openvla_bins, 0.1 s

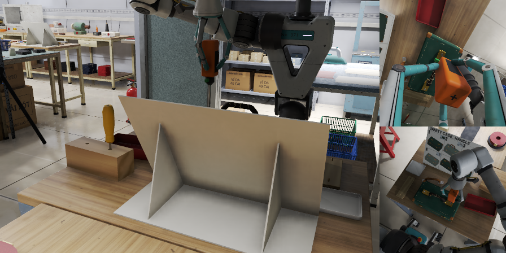R 59 -182 1050, 4 91 40, 48 -37 79, 35, tips 0 -15 196, 26 13 199, -23 15 199. Camera 1222, 1 -95 -32

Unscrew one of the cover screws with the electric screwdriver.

128 128 128 128 128 128 29 128 128 128 128 128 128 128 128 128
